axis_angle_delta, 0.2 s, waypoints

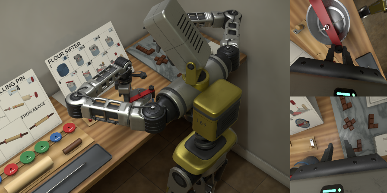R 465 -251 190, 34 -3 -94, -7 -100 0, 36. L 367 83 144, 0 0 -100, -66 75 0, 23. Base. Camera -673 900 1475, 53 -47 -71, -71 -71 -6

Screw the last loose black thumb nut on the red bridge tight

right position: 0.0 0.0 0.0
left position: 0.0 0.0 0.0; rotation: 0.00 0.00 -1.00 25.5; gripper: 1.4
base: 0.0 0.0 0.0
